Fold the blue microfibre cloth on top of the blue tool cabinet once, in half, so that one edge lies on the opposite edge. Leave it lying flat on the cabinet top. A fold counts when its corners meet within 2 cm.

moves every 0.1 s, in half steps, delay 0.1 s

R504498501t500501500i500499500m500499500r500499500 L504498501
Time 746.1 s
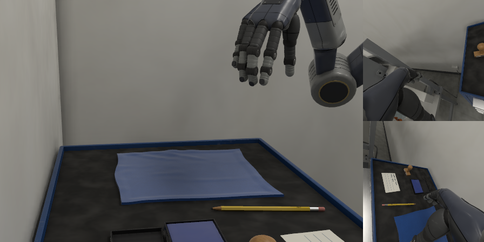C514 R540527443500600500441500419096t515488623i521606624m504606625r487607622l472604602e583537499 L593523346500600500558500581096t515512623i521394624m504394625r487393622l472396602e667524361

R500498502t500509501i500491501m500491500r500491500l500493504
R493500503500502500500t500512501i500487501m500488500r500488500l500491505e501492508
R483502505500506502500t500515501i500486501m500488500r500488500l501491504e501486518
R470504509500510502500t500513500i500488500m500488500r500488500l501490504
R460510511500514500500t500512500i500489500m500488500r500488500l500492502
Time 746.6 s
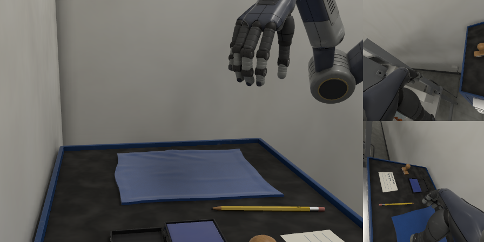C514 R537527444500600500439500421074t515503625i521590626m504593625r488593622l472594607e583535502 L593524346500600500558500581096t515512623i521394624m504394625r487393622l472396602e667523361

R451516514500516500500t500513500i500489500m500488500r500488500l500487502e498496502
R440520516500518502500t500511500i500490500m500488500r500488500l500487500
R434524519500520502500t500505500i500498500m500499500r500494500l500494500
R432528519500522500500t501520496i500490498m500495499r500495500l500497500
R428534518500524502500t500501500i500497500m500499500r500498500l500499500
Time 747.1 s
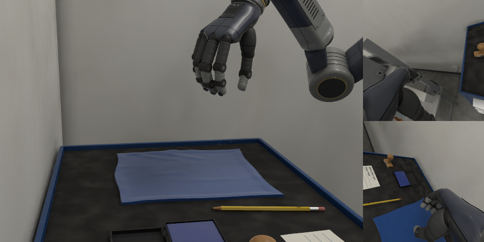C514 R519534449501600500425500434041t515521624i521576625m504579625r488576622l472579609e582534501 L593523346500600500559500581096t515512623i521394624m504394625r487393622l472396602e667523361

R426538516500526502500t501514497i500489498m500492499
R426542518500526502500t499492501i500503500m500498500
R428544518500526502500i500503500
R432548517500526502500
R439548514500526502500t500496501i500502501
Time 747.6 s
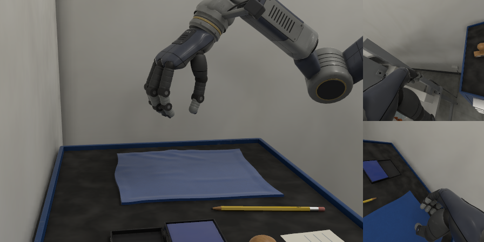C514 R500545453501600499413500451037t515521624i521573625m504574625r488575622l473577609e580534498 L593523346500600500559500581096t515512623i521394624m504394625r487393622l472396602e667523361

R445546513502526502500
R451544512502526502500
R460544511500524502500
R466542508500522502500
R471538505500520502500
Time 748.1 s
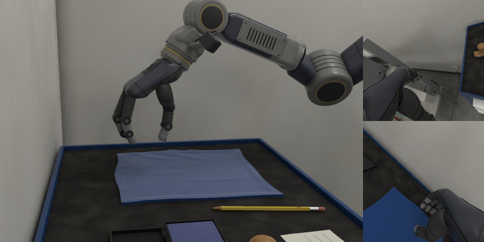C514 R486558457500600500404500473040t515519625i521575626m504574625r488575622l473577609e577535493 L593523346500600500558500581096t515512623i521394624m504394625r487393622l472396602e667524361

R479532505500516502500
R487526504500512502500
R494518501500510502500
R500512502500508500500
hold
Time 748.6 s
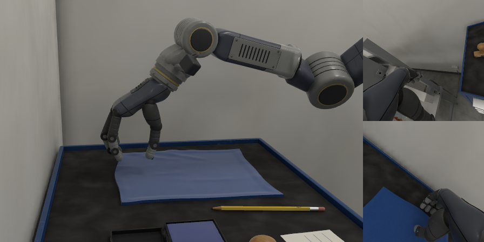C514 R480566457500600499401500485040t515519625i521575626m504574625r488575622l473577609e577536489 L593523346500600500559500581096t515512623i521394624m504394625r487393622l472396602e667524361

R502500500
hold
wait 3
R506496501
R508494501
hold
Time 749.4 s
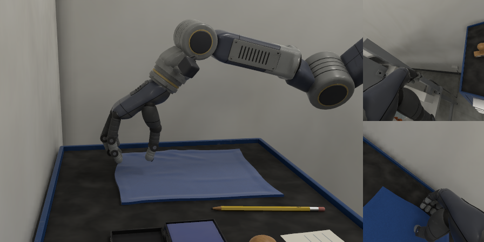C514 R480566457500600500401500486040t515519625i521575626m504574625r488575622l473577609e577536489 L593523346500600500559500581096t515512623i521394624m504394625r487393622l472396602e667524361

hold
hold
R502500500
R500504500
R500508500
R500508500
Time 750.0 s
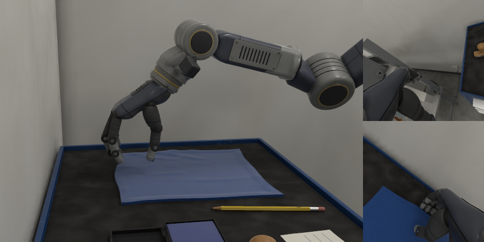C514 R481566458500600500401500486040t515519625i521575626m504574625r488575622l473577609e577536489 L593523346500600500559500581096t515512623i521394624m504394625r487393622l472396602e667524361

R498508502
R500508500
R502508500
R502510500
R502508500
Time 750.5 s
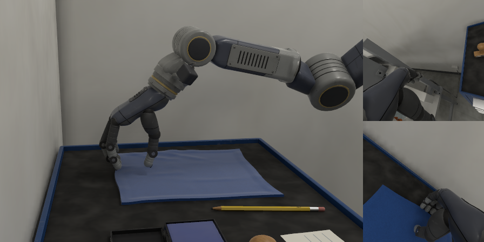C514 R480569457500600500401500486040t515519625i521575626m504574625r488575622l473577609e577536488 L593523346500600500559500581096t515512623i521394624m504394625r487393622l472396602e667524361

R504506501
R504506501
R504506501
R504504501
R504504501
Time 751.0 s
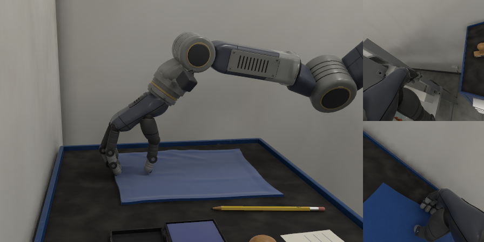C514 R480572457500600500401500486040t515519625i521575626m504574625r488575622l473577609e578537488 L593523346500600500559500581096t515512623i521394624m504394625r487393622l472396602e667524361

R504504501
R504506501
R502508500
R502498500m500500501
hold
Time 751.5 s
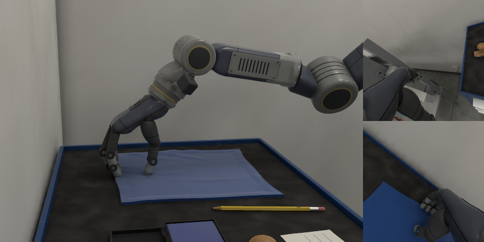C514 R480573457499600499401499486040t515519625i521574626m504574625r488575622l473577609e578538488 L593523346500600500559500581096t515512623i521394624m504394625r487393622l472396602e667523361

hold
R504498501
Rm500501500
Rt501501500m500501500
hold
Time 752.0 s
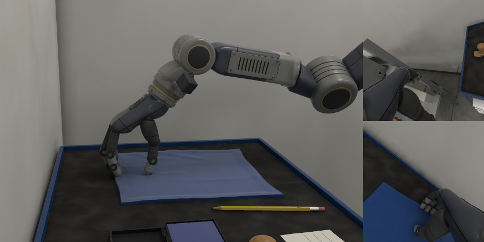C514 R480573457500600500401500486040t515519625i521575626m504574625r488575622l473577609e578538488 L593523346500600500559500581096t515512623i521394624m504394625r487393622l472396602e667523361

R502502500i500500499
hold
R504502501t501501499m500501500
R504504501
hold
R502504500
Rt500503500m500500501r500495500l500495500
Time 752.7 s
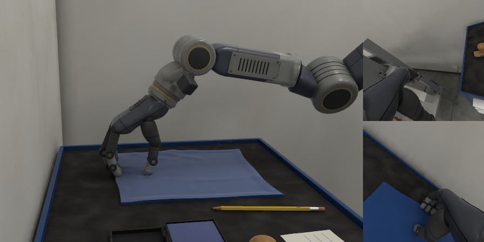C514 R480573457500600500401500486040t515519624i521574625m504574625r488575622l473577609e578538488 L593523346500600500559500581096t515512623i521394624m504394625r487393622l472396602e667523361

R504506501t500508499i500497500m500498500
Rt501513499i500495500m500497500
Rt501510499i500495500r500498500l500498500
Rt500505500m500497500r500498500l500497500
Rt499500500r500496500l500496500
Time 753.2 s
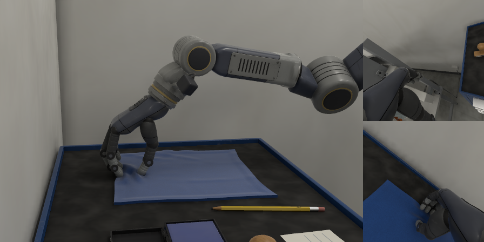C514 R479573457499600499401499486025t516530623i521570625m504571625r488569622l472571609e578538488 L593523346500600500558500581096t515512623i521394624m504394625r487393622l472396602e667523361

Rt499498500m500498500r500496500
Rt499497501l500497500
hold
Rl500499500
Rt500499500i500499500m500499500r500499500
hold
Rt500498501m500499501
Rt500497501i500500501m500500501
Rl500499500
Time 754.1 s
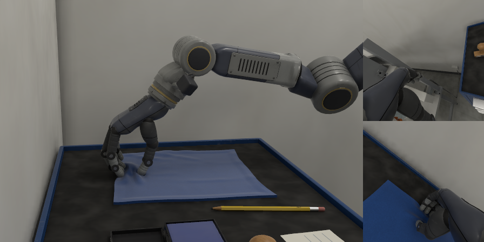C514 R479573457499600499401499486024t515529623i521569625m504568625r488565622l472567609e578538488 L593523346500600500559500581096t515512623i521394624m504394625r487393622l472396602e667523361

Rr500499500
Rm500499500r500498500l500498500
hold
Rt500501500i500499500
Rt500509498i500494499m500497500
Rt501517495i500490498m500495499
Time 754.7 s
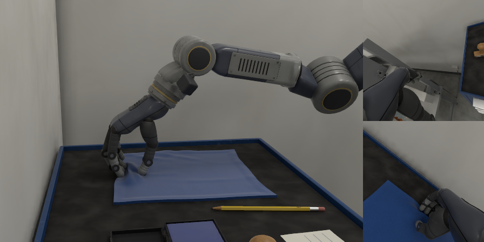C514 R479573457499600499401499486024t515529624i521568625m504567625r488563622l472565609e578538488 L593523346500600500559500581096t515512623i521394624m504394625r487393622l472396602e667523361

Rt502521493i500488497m500493498r500499500l500499500
Rt501512496i500493498m500495499r500498500l500498500
Rt500501500i500497499m500498500r500497500l500497500
R504506501t500497501i500499500m500500501
Rt500495502i500500501r500498500
Rt499494502i500501501m500501501l501499500
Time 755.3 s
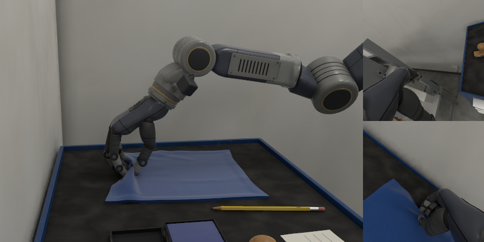C514 R479573457499600499401499486004t516541621i521560624m504561624r488560622l472562609e578538488 L593523346500600500559500581096t515512623i521394624m504394625r487393622l472396602e667523361

Rt499495502i500502501
Rt499496502m500501501r500499500l500499500
Rt500496502
Rt500498501l500499500
Rt500503499i500499500m500499500r500499500l500499500
Rt501506498i500497499
Rl500499500
Rt500503500i500498500
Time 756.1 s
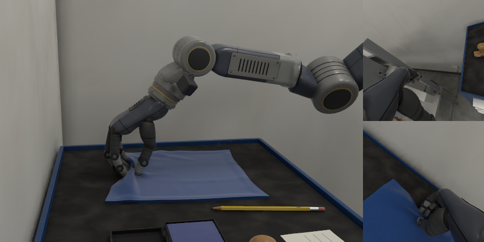C514 R479573457499600499401499486005t516539622i521560624m504560624r488558622l472560609e578538488 L593523346500600500559500581096t515512623i521394624m504394625r487393622l472396602e667523361

Rt500501500i500499500
Rr500499500
R506506501t500499500l500499500
Rt500498501i500500501m500500501
Rt500501500i500499500m500499501
Rt501513495i500492498m500496499
Rt503527487i499485494m500492497r500499500l500499500
Rt504528485i499484493m500492496
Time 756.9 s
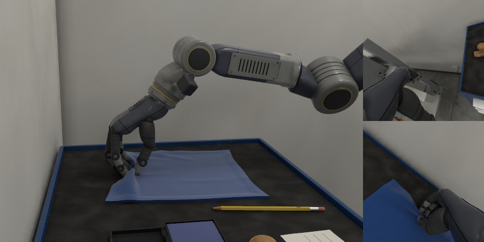C514 R479573457499600499401499486002t516541622i521559624m504558624r488557622l472558609e578538488 L593523346500600500559500581096t515512623i521394624m504394625r487393622l472396602e667523361

Rt503525487i499484494m500493497r500499500
Rt503523489i500485495r500499500
R504506503t503521490i500486495m501494498r500499500l500499500
Rt502518492i499487496m501494499r500498500
Rt501515494i499489496m501495499l500498500
Rt501512496i499490497m500496499
Rt500509497i500492498m500497499r500499500
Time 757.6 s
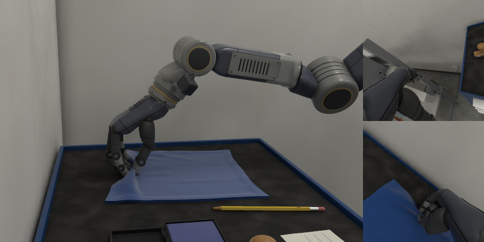C514 R479573457499600499401499486000t516542622i521559625m504556624r488554622l472556609e578538488 L593523346500600500559500581096t515512623i521394624m504394625r487393622l472396602e667523361

Rt500511496
Rt502524488i499484494m501493497r500499500
Rt505536478i498477489m501489495
Ri498477489l500499500
Rt505536478
R504506501i497476489m500489495r500499500
Rm500488495
Rt504536477l501499500
Rt504537477i496475489r500499500
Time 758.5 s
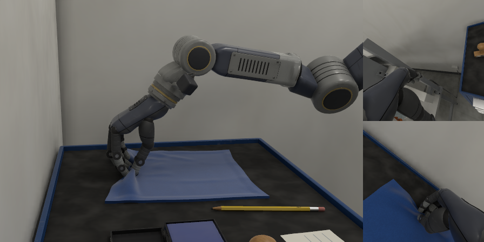C514 R479573458499600499401499486000t518543622i523558625m503554624r488552622l472554609e578538488 L593523346500600500558500581096t515512623i521394624m504394625r487393622l472396602e667523361

Rm502490495r500498500l500498500
Rm502489495
Ri496474488
hold
R502498500500500500500t504538476
R504498501
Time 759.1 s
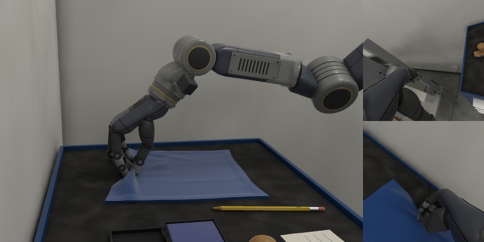C514 R479573457499600499401499486000t517543623i522558626m504553625r488550622l472552609e578538488 L593523346500600500558500581096t515512623i521394624m504394625r487393622l472396602e667523361

R506500501
R508494501
R510486502500500502500
R512480502499500506500
R516478503499500508500
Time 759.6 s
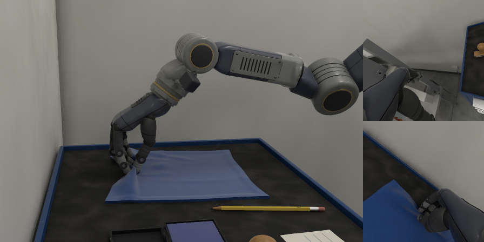C514 R480571458498600499401498486000t517543623i522559626m504553625r488550622l472552609e579538488 L593523346500600500559500581096t515512623i521394624m504394625r487393622l472396602e667523361

R520480503499500508500
R522484504501500508500
R526486502500500510500
R528486503498500510500
R532486503498500512500
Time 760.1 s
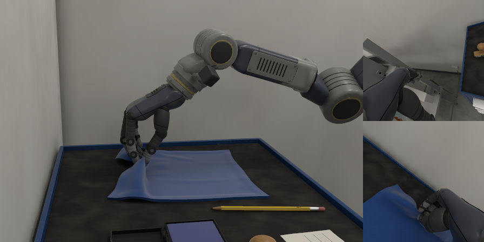C514 R486567458488599498402488486000t517544623i522559626m504554625r488550622l472552609e586545491 L593523346500600500559500581096t515512623i521394624m504394625r487393622l472396602e667523361

R534488506498500514500
R535492506498500514500
R536494504498500512500
R534494504498500512500
R534496504498500514500
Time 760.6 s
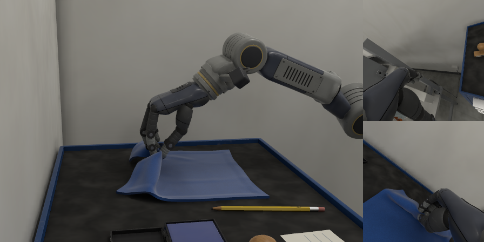C514 R493565459477597497404477487000t517544623i522559626m504554625r488550622l472552609e596552491 L593523346500600500558500581096t515512623i521394624m504394625r487393622l472396602e667523361

R532500503498500512500i497473487
R526500504498500510500
R516498503
hold
hold
